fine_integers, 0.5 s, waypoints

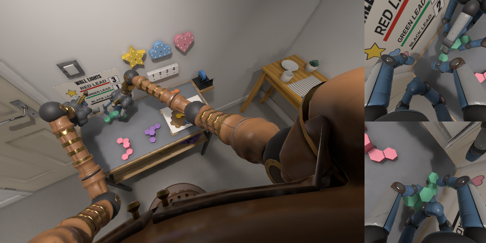R 747 171 100, -6 59 -81, 100 10 0, 32, tips 0 -26 180, 52 0 179, 0 25 179, 26 0 113. L 727 303 192, 54 -4 -84, -8 -100 0, 50, tips 0 35 179, 52 0 179, 0 -35 179, 26 0 113. Base. Camera 100 -23 915, 46 -18 -87, -36 -93 0
74695,17149,9954,-17577,-19333,-5764,3177,0,-2618,17951,5220,-10,17896,-26,2519,17950,2608,-5,11320,72678,30339,19238,29881,-1132,8788,4995,0,3478,17853,5222,0,17926,30,-3477,17935,2568,1,11333,0,0,0

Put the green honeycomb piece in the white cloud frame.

73694,14339,12016,-19336,-17942,-6370,1679,0,-1761,17561,5296,-11,17947,-8,1344,17397,2599,-6,11389,72678,30344,19238,29887,-1135,8790,5051,0,3477,17857,5191,0,17918,35,-3475,17949,2574,1,11304,17,1,0
